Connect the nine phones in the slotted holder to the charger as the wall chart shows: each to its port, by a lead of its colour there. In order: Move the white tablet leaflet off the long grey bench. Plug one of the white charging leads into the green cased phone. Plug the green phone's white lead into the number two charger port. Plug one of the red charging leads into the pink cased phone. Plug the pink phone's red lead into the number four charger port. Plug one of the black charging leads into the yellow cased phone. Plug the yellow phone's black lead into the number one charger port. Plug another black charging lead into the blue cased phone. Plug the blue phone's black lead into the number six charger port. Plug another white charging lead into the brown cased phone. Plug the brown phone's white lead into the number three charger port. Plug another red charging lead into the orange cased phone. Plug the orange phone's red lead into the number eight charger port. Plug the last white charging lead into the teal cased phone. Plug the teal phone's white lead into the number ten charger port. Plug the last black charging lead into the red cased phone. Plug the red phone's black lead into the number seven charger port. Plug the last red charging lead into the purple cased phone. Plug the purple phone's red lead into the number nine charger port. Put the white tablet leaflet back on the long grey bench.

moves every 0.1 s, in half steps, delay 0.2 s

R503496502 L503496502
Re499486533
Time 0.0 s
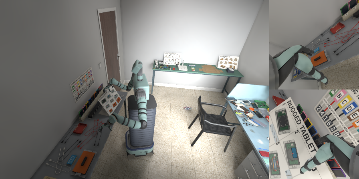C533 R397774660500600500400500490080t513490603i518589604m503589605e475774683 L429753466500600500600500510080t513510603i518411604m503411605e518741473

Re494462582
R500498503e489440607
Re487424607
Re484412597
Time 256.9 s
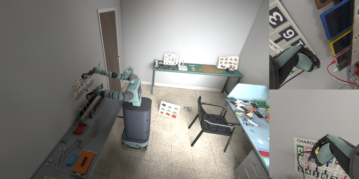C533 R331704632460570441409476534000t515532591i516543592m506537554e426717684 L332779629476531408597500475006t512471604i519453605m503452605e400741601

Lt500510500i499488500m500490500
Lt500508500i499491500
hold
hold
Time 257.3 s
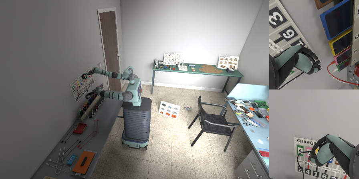C533 R331704632460570441409476534000t515532591i516543592m506537554e426717684 L332779629476531408597500475025t512480604i518441605m503442605e400741601

hold
hold
hold
hold
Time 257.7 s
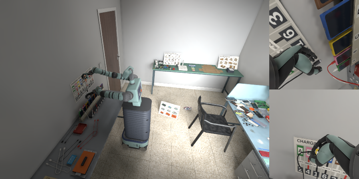C533 R331704632460570441409476534000t515532591i516543592m506537554e426717684 L332779629476531408597500475028t512481604i518440605m503441605e400741601

hold
hold
hold
hold
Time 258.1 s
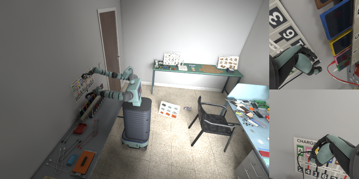C533 R331704632460570441409476534000t515532591i516543592m506537554e426717684 L332779629476531408597500475028t512481604i518440605m503441605e400741601

L506496502t500496500i500503500m500503500
L506494505t501496500m500501500
Lt500499500m500502500
Lt500496500i500505500m500505500
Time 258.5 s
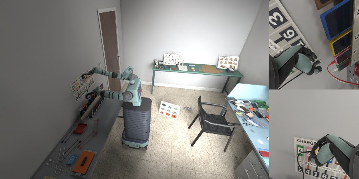C533 R331704632460570441409476534000t515532591i516543592m506537554e426717684 L332779629476531408597500475024t512479604i518443605m503442605e400741602

Li500505500
Li500506500m500505500
Lt500497500i500506500m500505500
Lt500497500i500506500m500505500
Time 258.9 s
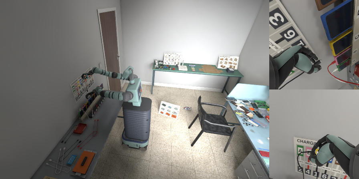C533 R331704632460570441409476534000t515532591i516543592m506537554e426717684 L332779629476531408597500475015t513475604i518448606m503447605e400741602

Lt500497500i500506500m500505500
Lt500496500i500506500m500505500
Lt500496500i500505499m500505500
Lt500498500m500505500
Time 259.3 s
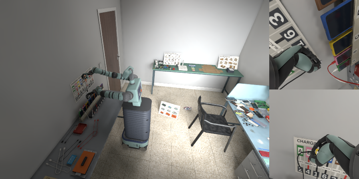C533 R331704632460570441409476534000t515532591i516543592m506537554e426717684 L332779629476531408597500475006t513472604i518454606m503453605e400741602

Lt501493498i499506498m500502499
Lt502486495i499509496m500503497
Lt502481492i498513494m501504496
hold
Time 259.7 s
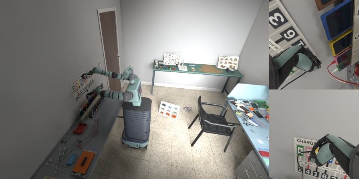C533 R331704632460570441409476534000t515532591i516543592m506537554e426717684 L332779629476531408597500475002t513471604i518457606m503455605e400741602

Lt502482493i500514494m500506498
R510508490498498499500 L501498498i502515494m500505498
R516520477498496496500 L498500499i502515494
R522538459498494493500 L494504498
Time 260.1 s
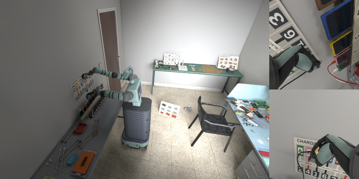C533 R331704632460570441409476534000t515532591i516543592m506537554e426717684 L332779629476532408597500475001t512470604i515456605m503456605e400741602

R530552442496492492500 L490506497i497512495
R535562431496490489500 L488506496
R537568425496490489500 L487506497500500503500
R536564429496490489500 L487508497i502515494m500505498
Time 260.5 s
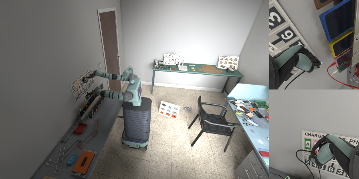C533 R337716619468571437406483528000t515532591i516543592m506537554e424726682 L329781629476531408597500475001t512470604i514457606m504456605e400743604

R533558436495490491500 L490508497
R526550454498492493500e501524486 L494516498
R518540471498496496500e500512500 L498524499
R510532487 L502528501
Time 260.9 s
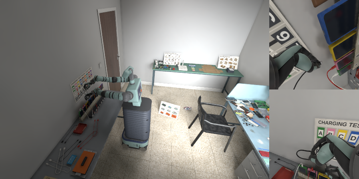C533 R344730605477571433403490522000t515532591i516543592m506537554e424733677 L326784628476531408597501475001t512471604i516457605m503456605e402746607

R507524498 L502530501
R506512502500498500500 L503520500t502485495i501509496m500503498
R503502502 L506504499t502486496
Li501508497
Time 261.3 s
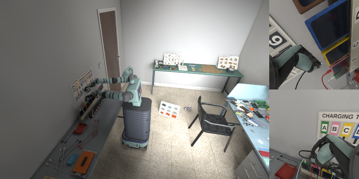C533 R344736603478571432403491522000t515532591i516543592m506537554e424736678 L325791628476531408597501475001t512471604i516458605m503456605e403751609

Lt503485495i500506498
hold
hold
hold
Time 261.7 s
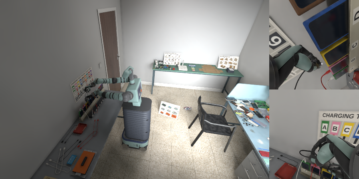C533 R344736603479571432403491521000t515532591i516543592m506537554e424736678 L325791628476531408597501475001t511471604i518459605m503455605e403750609

hold
hold
R503496502
hold
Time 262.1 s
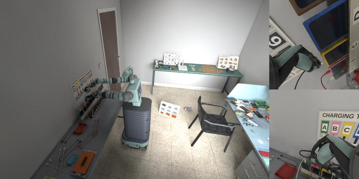C533 R344736603479571432403491521000t515532591i516543592m506537554e424736678 L325791628476531408597501475001t511471604i518459605m503455605e403750609

hold
hold
R503488502 L507486498
R502478504 L511476493
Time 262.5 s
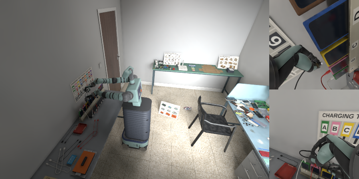C533 R344736603479571432403491521000t515532591i516543592m506537554e424736678 L325791628476531408597501475001t511471604i518459605m503455605e403750609

R501464508502500507500 L518476481e486474469
R500450513503500512500 L529478467500498500500
R497432520503500518500 L541478451500496500500t504484494i499507497
R496418525505500522500 L547476441500494500500t504482493i499509496m501505498
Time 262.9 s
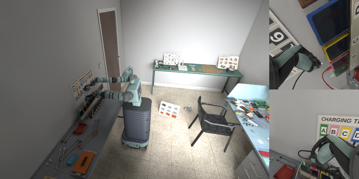C533 R343731604476571433403487521000t515532591i516543592m506537554e424734678 L327787625475531408597501475001t512470604i518459605m503455605e401747604

R496416525505500522500 L549476439498494499500t504481492i498511495m501506497
R495424522504500521500 L545476446
R497442520502500517500 L535482459498496499500
R499460514500500510500 L524486473t503483493i502514494
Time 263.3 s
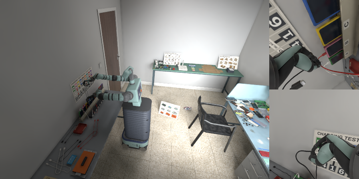C533 R341712609464568436407470520000t515532591i516543592m506537554e425725680 L338782611477531408597501476000t513469604i515457606m504456605e397739583

R501478508499500504500 L513492487
R503492505 Lt502486495i503513495m500503499
Lt502488496i503511496m500502499
L503496502500498500500t501488496i500510496
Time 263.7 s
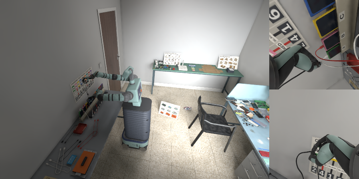C533 R340707611461567436408466520000t515532591i516543592m506537554e425723681 L341781608479531407597500478000t513469604i517457606m504456605e397738579

Lt500489497i497507497m500506498
Lt500491497i498507497m500505498
Lt501496499i500504499m500502500
Lt501500500i501501500m500499500
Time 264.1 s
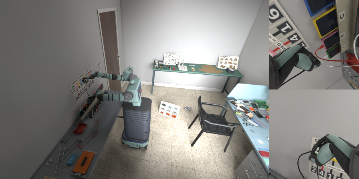C533 R340707611461567436408466520000t515532591i516543592m506537554e425723681 L341781608480531407598500478000t513467604i517460605m503456605e397738579

Lt501500499i501499500m500498499
Lt501501499i501498501m500498499
Lt501501499i501497501m500497500
Lt501504500i501494501m501496500
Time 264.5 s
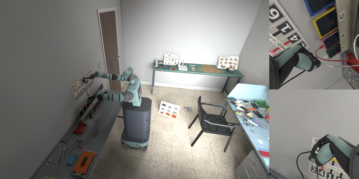C533 R340707611461567436408466520000t515532591i516543592m506537554e425723681 L341781608480531407598500479000t513469604i519461604m503454605e397738579

Lt500510501i501484501m501491500
Lt500513501i500481501m501489500
Lt499509501
Lt500503500i498492499
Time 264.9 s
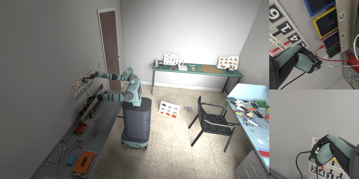C533 R340707611461567436408466520000t515532591i516543592m506537554e425723681 L341781608480531407598500478018t513477604i520448606m503445605e397738579

hold
hold
hold
hold
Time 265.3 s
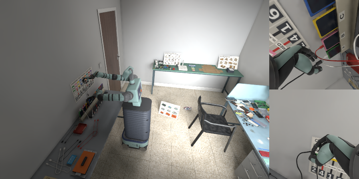C533 R340707611461567436408466520000t515532591i516543592m506537554e425723681 L341781608480531407598500478028t513481604i518440605m504440605e397738579

hold
hold
hold
hold
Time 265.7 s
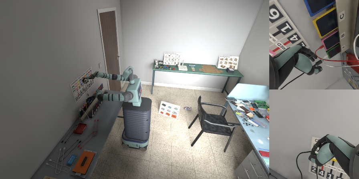C533 R340707611461567436408466520000t515532591i516543592m506537554e425723681 L341781608480531407598500478028t513481604i518440605m504440605e397738579

L507488513
L509480527e500490526
L509468533
L510456529
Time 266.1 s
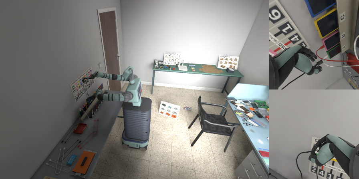C533 R340707611461567436408466520000t515532591i516543592m506537554e425723681 L341779610479531407598500478028t513481604i518440605m504440605e397737582

L509450520
L507450511
L505464504
hold
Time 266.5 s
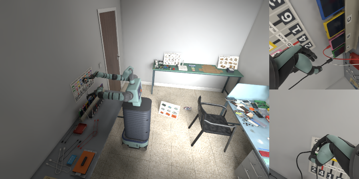C533 R340707611461567436408466520000t515532591i516543592m506537554e425723681 L342770615479531407598500478028t513481604i518440605m504440605e397731584

hold
hold
hold
hold
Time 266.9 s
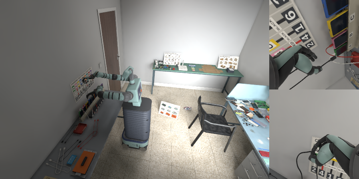C533 R340707611461567436408466520000t515532591i516543592m506537554e425723681 L342768615480531407598500478028t513481604i518440605m504440605e397731584

L503496502
hold
hold
L504516495500494500500
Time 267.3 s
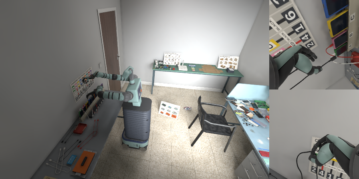C533 R340707611461567436408466520000t515532591i516543592m506537554e425723681 L342768615480531407598500479028t513481604i518440605m504440605e397731584

L500538487500486500500
L497548482500484500500
L496548476500484500500
L497538475
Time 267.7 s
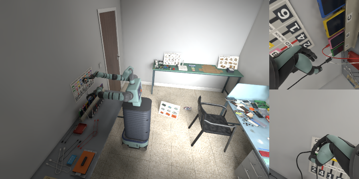C533 R340707611461567436408466520000t515532591i516543592m506537554e425723681 L342776612488531406599500487028t513481604i518440605m504440605e397735586

L498526473
L501512483500500500500
hold
hold
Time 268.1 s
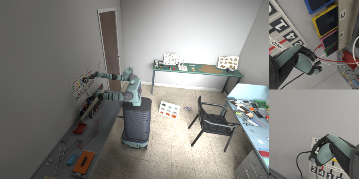C533 R340707611461567436408466520000t515532591i516543592m506537554e425723681 L340783607492531405600500491028t513481604i518440605m504440605e397739585

hold
hold
L508494503t499498500i500503500m500503500
L509492505t500497500i500502500m500501500
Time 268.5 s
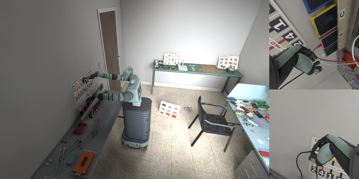C533 R340707611461567436408466520000t515532591i516543592m506537554e425723681 L340783607492531405600500491028t513481604i518440605m504440605e397740585

Lt500491499i500506499m500503499
Lt500497500i500504500m500505500
Lt500497500i500504500
Lt500498500i500504500m500505500
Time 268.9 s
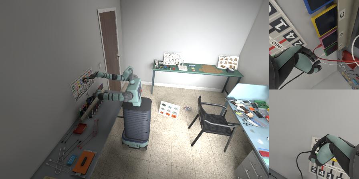C533 R340707611461567436408466520000t515532591i516543592m506537554e425723681 L341782608491531405600500491017t513475604i518445605m504444605e397739585

Li500505500m500505500
Lt500497500i500504500m500505500
Li500504500m500505500
Lt500497501i500505500m500505500
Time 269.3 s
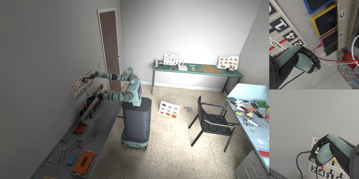C533 R340707611461567436408466520000t515532591i516543592m506537554e425723681 L341782608491531405600500491010t513473604i518450605m504450605e397739585

Lt500497500i500505500m500505500
Lt499496500i500505500m500505500
Lt500495499i500503499m500501499
Lt501488496i499506497m500503498
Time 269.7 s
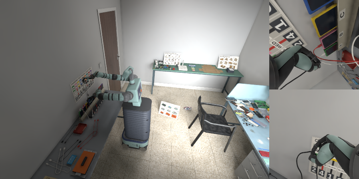C533 R340707611461567436408466520000t515532591i516543592m506537554e425723681 L341782608491531405600500491004t513471605i518454606m504455606e397739585

Lt502481492i499510494m500505496
Lt502481492i499511495
Li499512495m500507497
hold
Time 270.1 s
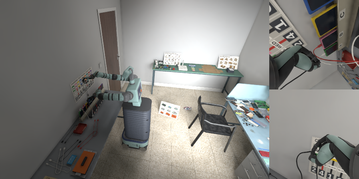C533 R340707611461567436408466520000t515532591i516543592m506537554e425723681 L341782608492531405600500491001t513469604i517455605m503455605e397739585

Li500513494
Lt501483493i501514494
Lt501487496i501511496m501504498
Lt500495499i500503499m500501499
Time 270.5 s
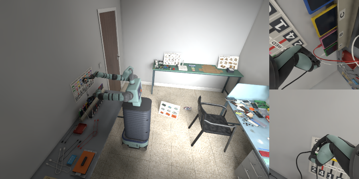C533 R340707611461567436408466520000t515532591i516543592m506537554e425723681 L341782608492531405600500491001t513469604i516454605m503456605e397739585

Lt500500499i499499500m500499500
Lt500500499i499498500m500499500
Lt500501500i499498500m500498500
Lt500502500i499498500m500498500
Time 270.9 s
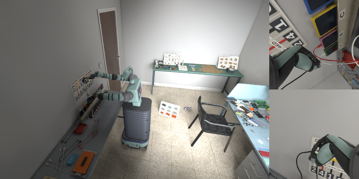C533 R340707611461567436408466520000t515532591i516543592m506537554e425723681 L341782608491531405600500491004t513470604i515453605m503454605e397739585

Lt500506500i500494500m500493500
Lt500511500i501489500m500487500
Lt500508500i502490500
Li502494500
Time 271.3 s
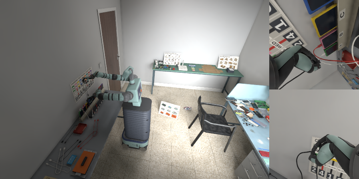C533 R340707611461567436408466520000t515532591i516543592m506537554e425723681 L341782608492531405600500491017t513476604i515447605m503447605e397739585

hold
hold
hold
hold
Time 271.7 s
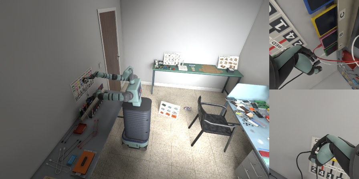C533 R340707611461567436408466520000t515532591i516543592m506537554e425723681 L341782608491531405600500491027t513481604i517441605m503440605e397739585

hold
hold
hold
hold
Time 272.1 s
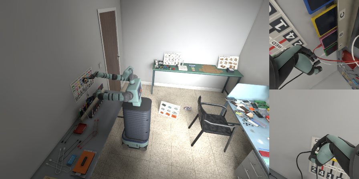C533 R340707611461567436408466520000t515532591i516543592m506537554e425723681 L341782608492531405600500491027t513481604i517441605m503440605e397739585

L505496504t500499500i501501500m501501500
L506498505t500495499i500504499m501502499
L506498505t500498500i500503500m500503500
Lt500497500i500505500m500505500
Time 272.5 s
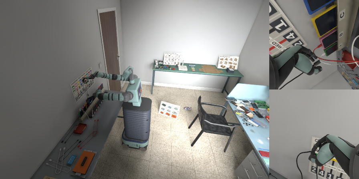C533 R340707611461567436408466520000t515532591i516543592m506537554e425723681 L341782608492531405600500491025t513479604i518442605m504441605e397739585

hold
Lt500497501i500505500m500505500
Li500505500m500505500
Lt500497500i500505500m500505500
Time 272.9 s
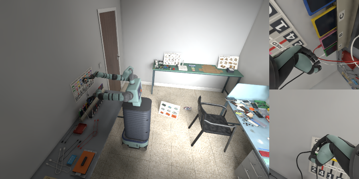C533 R340707611461567436408466520000t515532591i516543592m506537554e425723681 L341783608491531405600500491017t513476604i518447605m504446605e397739585

Lt500495500i500505500m500505500
Lt499495500i500505500m500505500
Lt499495500i500505500m500505500
Lt500495500i500505500m500505500
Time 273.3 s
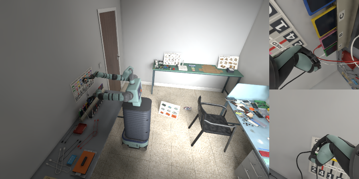C533 R340707611461567436408466520000t515532591i516543592m506537554e425723681 L341783608492531405600500491006t513472605i518453606m504453605e397739585

Lt501495498i500503498m500501499
Lt501488495i499507496m500503497
Lt502481492i499511494m500505496
Lt502481492
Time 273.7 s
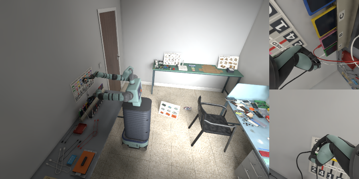C533 R340707611461567436408466520000t515532591i516543592m506537554e425723681 L341783608492531405600500491003t513470604i518455605m503455605e397739585

Li499512495
Lt502483493
hold
Lt501486495i501511495m501504498
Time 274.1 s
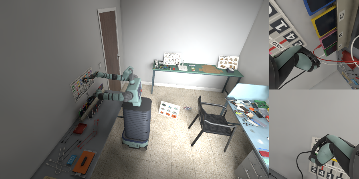C533 R340707611461567436408466520000t515532591i516543592m506537554e425723681 L341783608492531405600500491001t513468604i516455605m503455605e397739585

Lt501492497i501507497m501503499
Lt500497499i500502499m500501499
Lt500500499i498499500m499500500
Lt500501500i499498500m499499500
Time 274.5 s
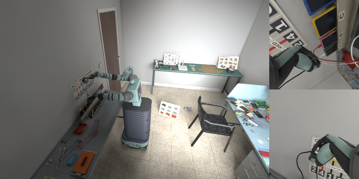C533 R340707611461567436408466520000t515532591i516543592m506537554e425723681 L341783608492531405600500491002t513469604i517455605m504454605e397739585

Lt500501500i499498500m500498500
Lt500502500i499498500m500497500
Lt500505500i499493500m500493500
Lt500510500i500489500m500489500
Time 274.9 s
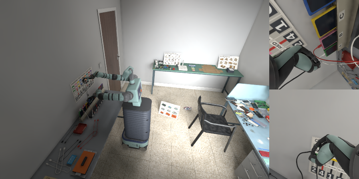C533 R340707611461567436408466520000t515532591i516543592m506537554e425723681 L341783608492531405600500491006t513471604i516452605m503452605e397739585

Li501490500
Li502494500m501494500
hold
hold
